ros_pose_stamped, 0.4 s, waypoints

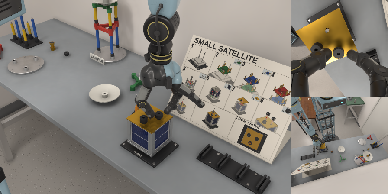R 397 -343 160, 0 0 -100, 69 -72 0, 30, tips 0 -28 175, 30 123 159, 0 25 178, -30 124 157. Base. Camera -328 -623 774, 74 33 -59, 41 -91 0
pose: {position: {x: 0.3975, y: -0.3428, z: 0.1598}, orientation: {x: 0.927, y: 0.374, z: 0.001, w: 0.002}}
gripper: {position: 0.0296}
thumb: {thumb_x: 0.0000, thumb_y: -0.0276, thumb_z: 0.1755}
index: {index_x: 0.0303, index_y: 0.1229, index_z: 0.1587}
middle: {middle_x: 0.0000, middle_y: 0.0253, middle_z: 0.1778}
ring: {ring_x: -0.0303, ring_y: 0.1244, ring_z: 0.1570}
base: {forward: 0.0000, left: 0.0000, turn_left: 0.000}

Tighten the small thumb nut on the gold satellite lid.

pose: {position: {x: 0.3973, y: -0.3415, z: 0.1595}, orientation: {x: 0.656, y: 0.755, z: -0.002, w: -0.001}}
gripper: {position: 0.0298}
thumb: {thumb_x: 0.0000, thumb_y: -0.0277, thumb_z: 0.1754}
index: {index_x: 0.0303, index_y: 0.1253, index_z: 0.1564}
middle: {middle_x: 0.0000, middle_y: 0.0259, middle_z: 0.1777}
ring: {ring_x: -0.0303, ring_y: 0.1240, ring_z: 0.1571}
